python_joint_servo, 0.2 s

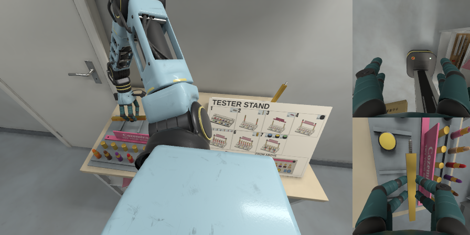R joints -29 136 -34 96 -10 52 47, 322 -495 103, -12 28 -95, -1 96 28, 9, tips 18 -13 129, 19 13 130, -19 13 130, -19 -12 131. L joints 49 47 -67 120 -117 96 -24, 383 150 62, 0 0 -100, 0 -100 0, 112, tips 19 66 131, 19 -66 131, -19 -66 131, -19 66 131. Torso joints 752. Base. Head -83 48. Camera 63 -79 601, 8 -66 -75, -99 -12 0
right.servo_j([-0.510, 2.378, -0.587, 1.676, -0.181, 0.905, 0.812])
right.gripper.move(0.009)
right.move_thumb(0.018, -0.013, 0.129)
right.move_index(0.019, 0.013, 0.130)
right.move_middle(-0.019, 0.013, 0.130)
right.move_ring(-0.019, -0.012, 0.131)
left.servo_j([0.861, 0.815, -1.165, 2.091, -2.047, 1.675, -0.419])
left.gripper.move(0.112)
left.move_thumb(0.019, 0.066, 0.131)
left.move_index(0.019, -0.066, 0.131)
left.move_middle(-0.019, -0.066, 0.131)
left.move_ring(-0.019, 0.066, 0.131)
torso.move(0.752)
base.move(0.000, 0.000, 0.000)
head.move(-1.452, 0.843)

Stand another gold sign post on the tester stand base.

right.servo_j([-0.454, 2.394, -0.557, 1.534, -0.349, 1.280, 0.874])
right.gripper.move(0.000)
right.move_thumb(0.018, 0.015, 0.112)
right.move_index(0.019, -0.029, 0.098)
right.move_middle(-0.019, -0.027, 0.099)
right.move_ring(-0.019, 0.029, 0.097)
left.servo_j([0.860, 0.815, -1.166, 2.091, -2.048, 1.674, -0.419])
head.move(-1.450, 0.842)
